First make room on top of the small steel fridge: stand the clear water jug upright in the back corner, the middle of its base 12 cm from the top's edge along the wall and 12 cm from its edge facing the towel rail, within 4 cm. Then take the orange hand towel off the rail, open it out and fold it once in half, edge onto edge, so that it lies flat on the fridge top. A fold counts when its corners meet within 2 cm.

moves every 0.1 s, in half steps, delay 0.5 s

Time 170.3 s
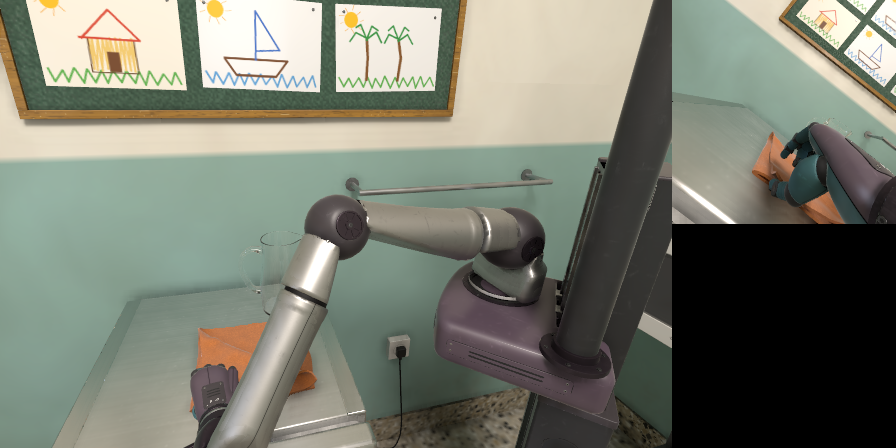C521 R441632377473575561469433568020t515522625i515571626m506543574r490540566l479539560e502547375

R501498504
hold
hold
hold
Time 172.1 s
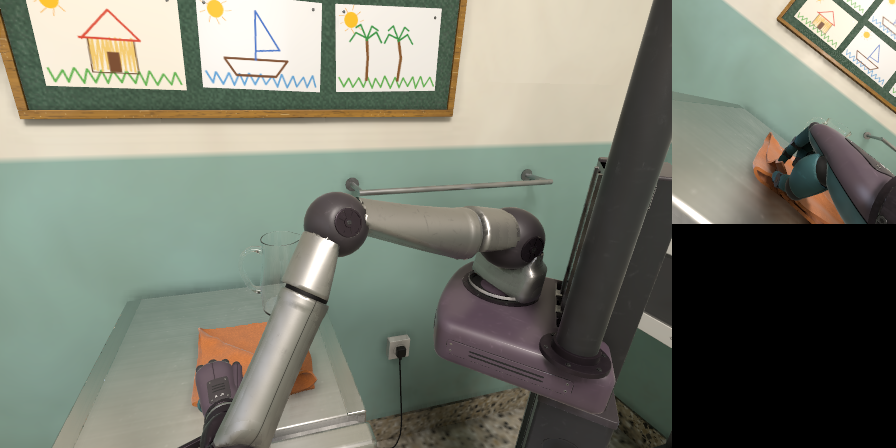C521 R442633380473574561469433568004t515533625i516561626m507543574r490540566l478539560e502546376

Rt500503499i500497499r500501500
Rt501508497i501492497m500500498r500501499l500501499
Rt501512496i502489496m500500497r500501497l500501498
Rm500500497
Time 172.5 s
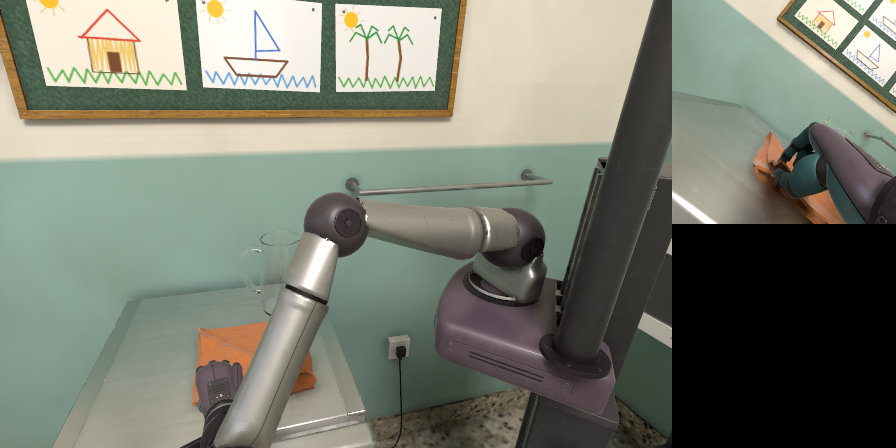C521 R442633380473574561469433568000t515537624i516555625m507543571r490540562l479539556e502546376

Ri502490496m500500497l500501498
Rm500500497r500501497l500501498
Rm500500497l500501498
Rl500501498
Rm500501498r500501498
hold
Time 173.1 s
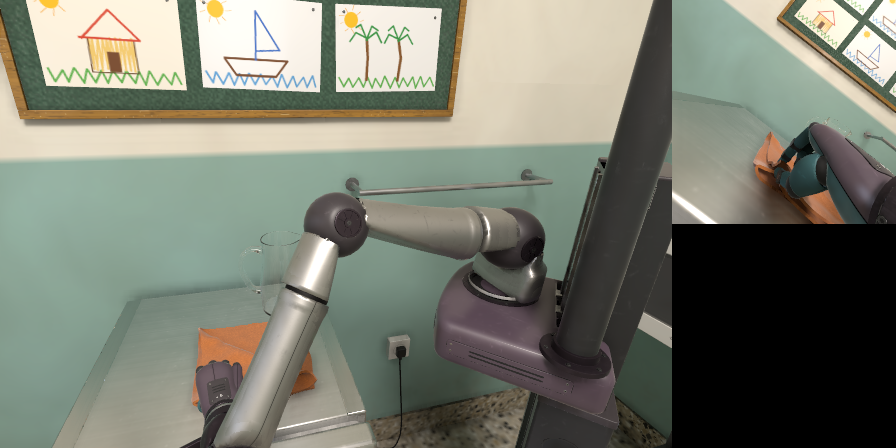C521 R442633380473574561469433568000t515539623i517553624m507543568r490541560l478541554e502546376

hold
R502496500m500501499
R502490500
R502480500
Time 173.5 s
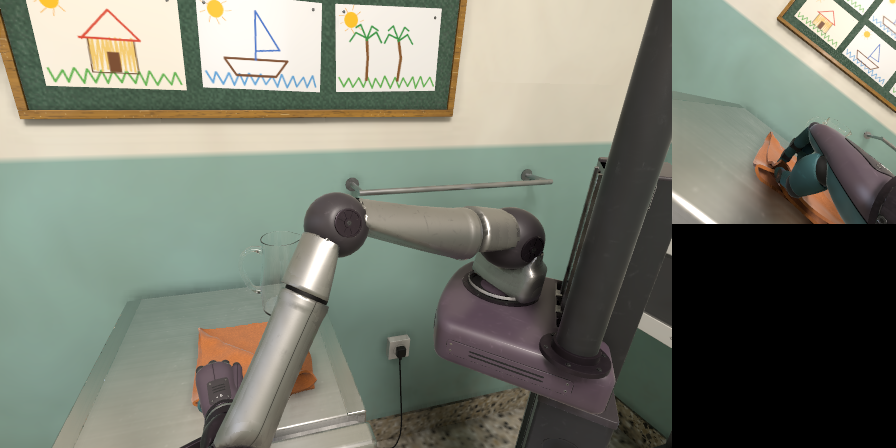C521 R442633380473574561469433568000t515540623i517553624m507544564r490543556l478542551e502546376

R504468501
R504456503
R504458503
R502464500
R504478501
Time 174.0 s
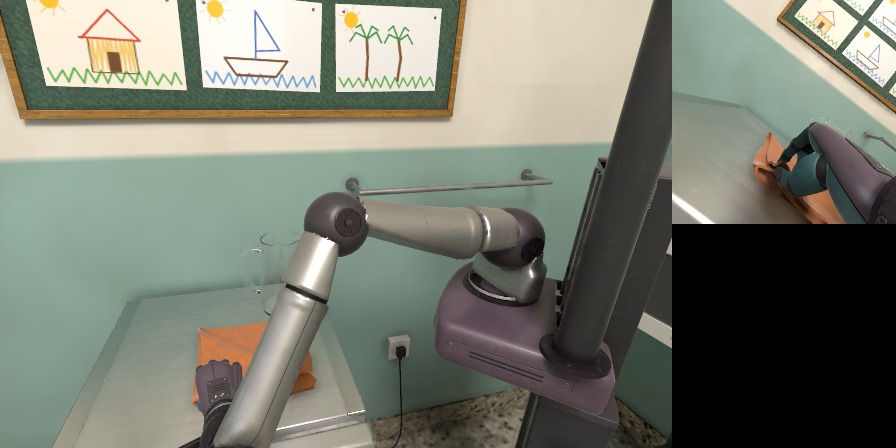C521 R442632379473574561469433568000t515540623i517553624m507545563r490543556l478542551e502545376

hold
hold
hold
R502498500
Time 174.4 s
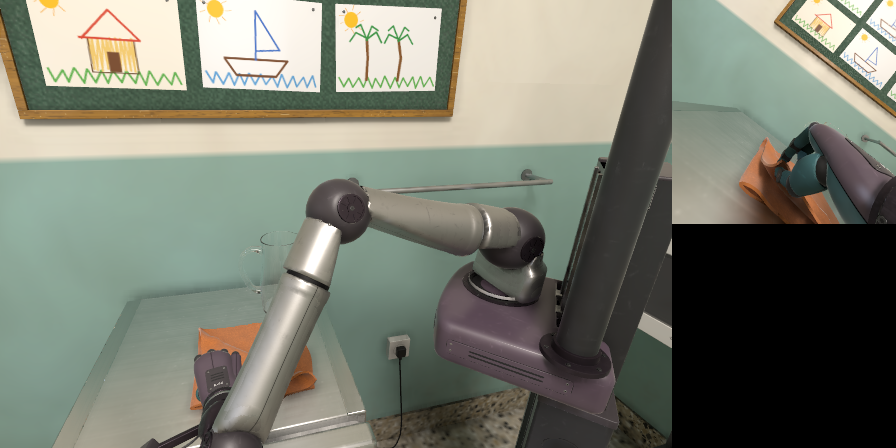C521 R442626380473575561469433568000t515540623i517553624m507545563r490543556l478542551e503540378

hold
hold
hold
hold
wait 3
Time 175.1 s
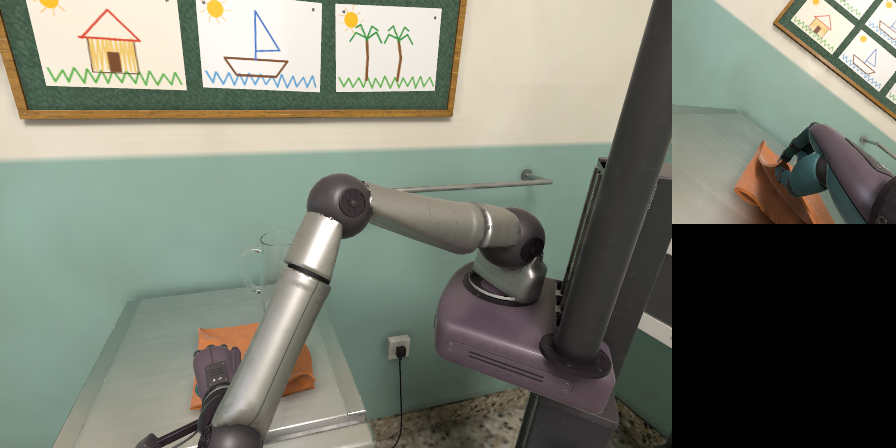C521 R442625380473574561469433568000t514540623i517553624m507545563r490543556l478542551e503539378

R506492511498506500500
R509488522496512499500
R516478543492524497500
R522472560490532497500
R530466573488540498500e503462533
R539466580486544502500e507456533
R546468585485544504500
R550470590487546506500
R551472592487546508500
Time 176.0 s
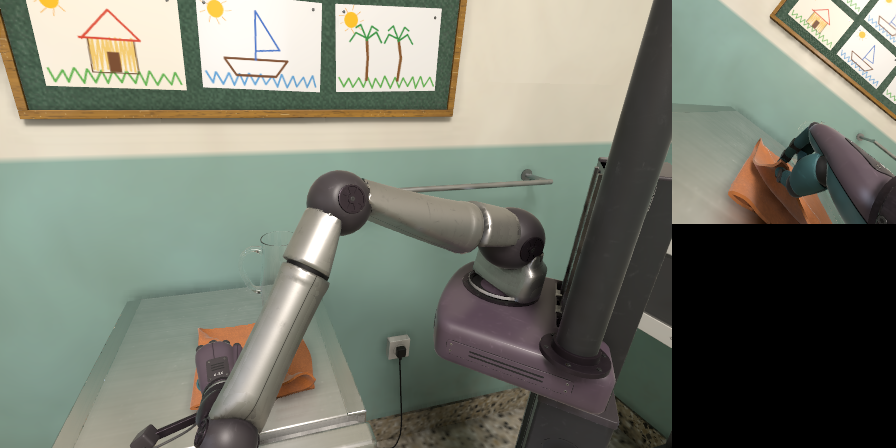C521 R444623384478576561475435572000t514540623i517552624m507545563r490543556l478542551e502537382

R551476592486546510500
R552490588488546510500
R550504586490546511500
R549516584492546511500
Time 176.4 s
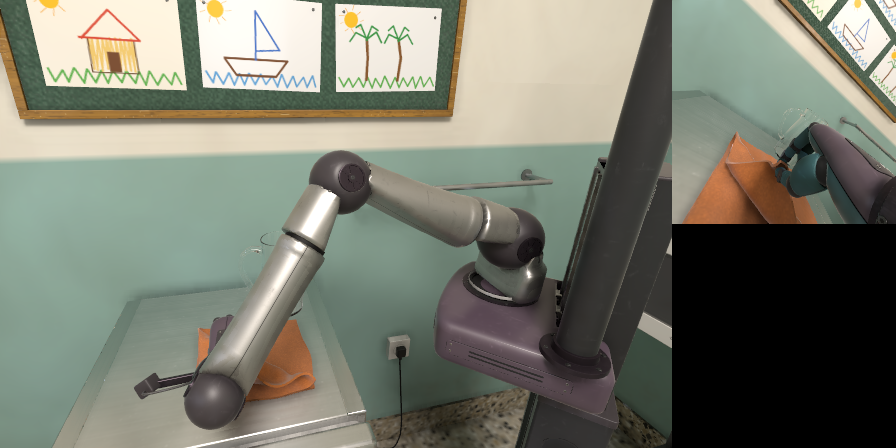C521 R450618397491581558493441581000t514540623i517552624m507545563r490543556l478542551e504529389

R547524582492546511500
R545528579492544511500
R546530575492542511500
R541534568494536511500
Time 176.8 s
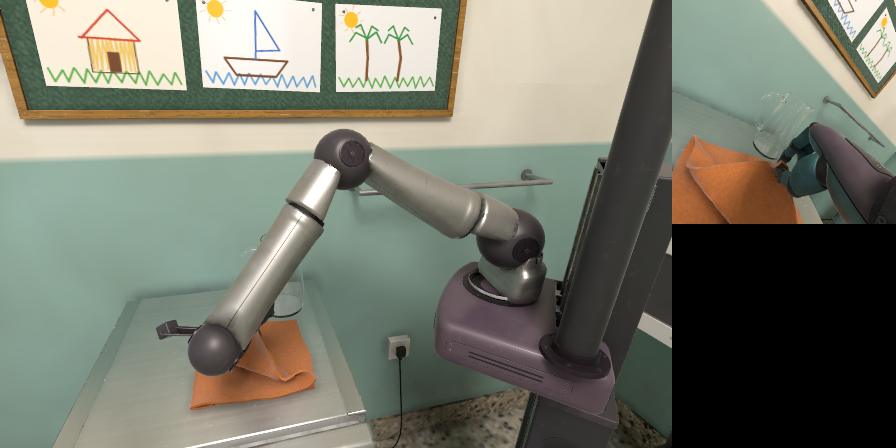C521 R458615411501585553518447583000t514540623i517553624m507545563r490543556l478542551e504524400

R536538560494532511500
R531542553495526509500
R528542546497520508500
R524544542497518508500
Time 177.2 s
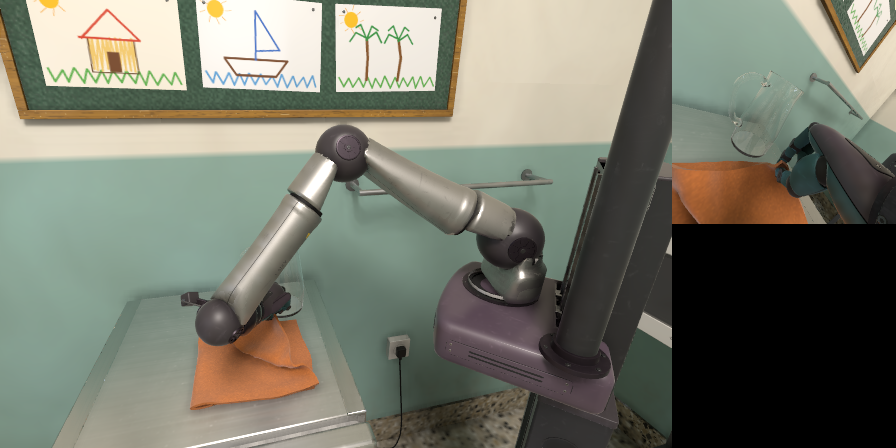C521 R466620424509587548541453578000t514540623i517553624m507545563r490543556l478542551e504525410

R521542535497514508500
R514538528497512506500
R507532519497510504500
R503526510
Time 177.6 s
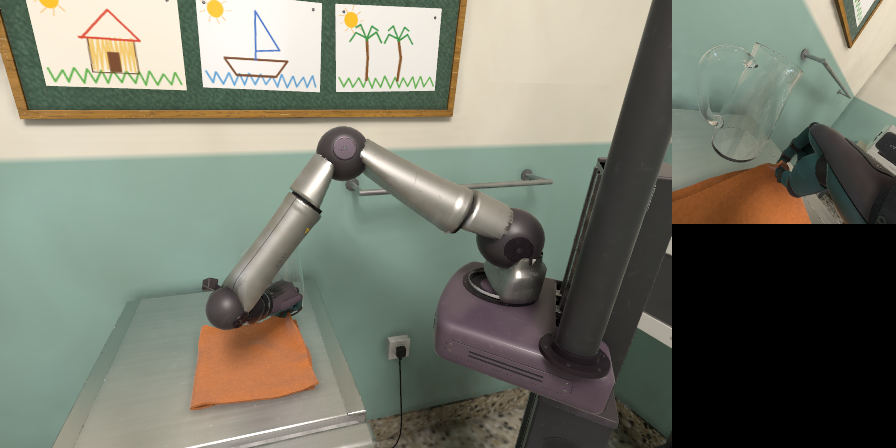C521 R471626433511589544557458571000t514540623i517553624m507545563r490543556l478542551e504527417

R501518506498504502500
hold
R504504503
hold
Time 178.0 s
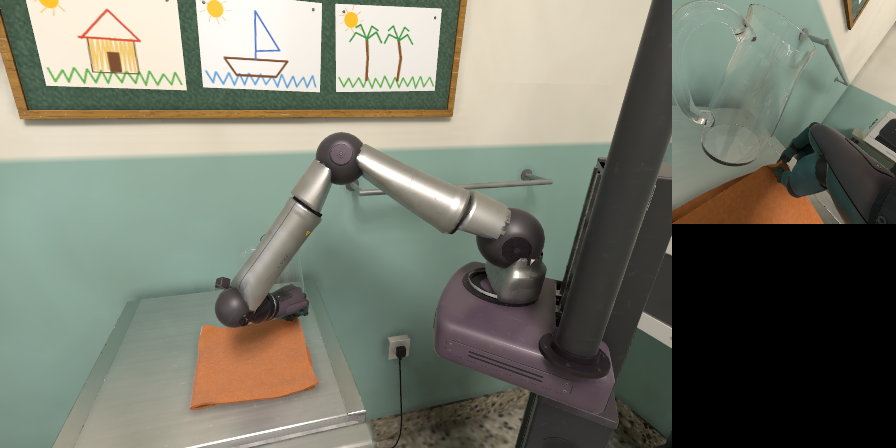C521 R474633439512590542564461566000t514540623i517553624m507545563r490543556l478542551e503531421

hold
hold
hold
R504498503
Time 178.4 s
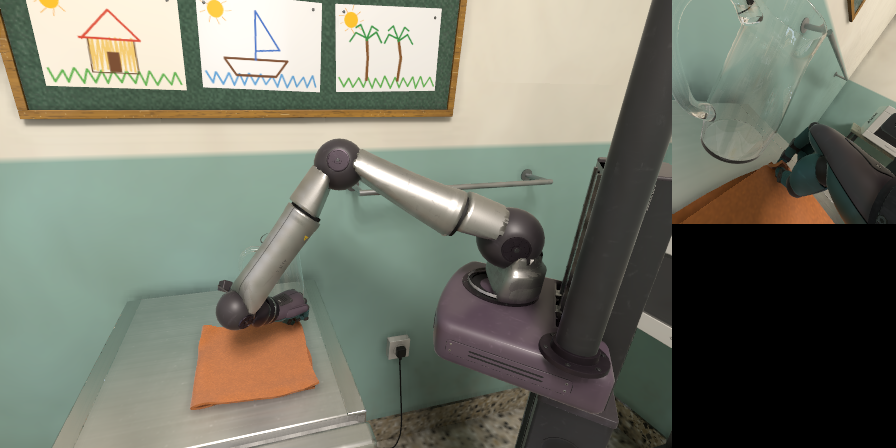C521 R474636440512591540566462565000t514540623i517553624m507545563r490543556l478542551e503532421

R505496505t502502499i500498499m500500502r500499502l501499501
R505494505t501489501i498511501m500499507r500499504l501497503
R507490505t501480502i498520502r500497507l501497507
R507486505t501479502i498521501r500498508l500499504
R505482505t501482501i499513501m499500502l500500502
R506476501500498502500t501486500i500505500m499500502l500500502
R504470499497494504500m500499505
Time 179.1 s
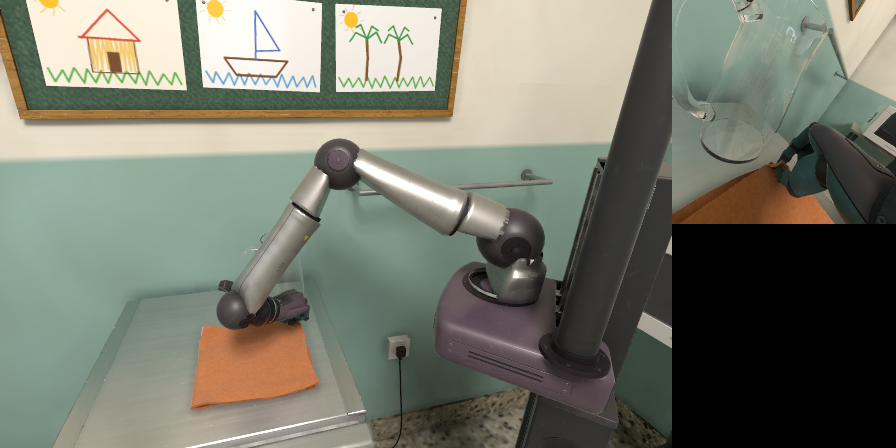C521 R475636440512591540566462565000t514540623i517554624m507545564r490542557l478542552e503532422

R505458495495486503500t500494500m500499504l501499502
R503450490492476503500t500503500i500499500m500500502
R499452482490466501500t500506500m500500501l500500501
R494460475488460500500
